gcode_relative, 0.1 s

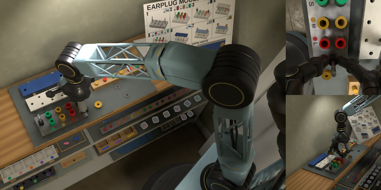R 643 178 71, 2 -1 -100, 94 -35 2, 12, tips 0 -19 175, 30 102 174, 0 16 177, -30 94 176. Camera 187 508 1108, 25 -44 -86, -74 -66 12

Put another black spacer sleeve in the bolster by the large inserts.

G91 G1 X0.1 Y-0.2 Z-3.0 A0.0 B0.0 C0.0 S0.0
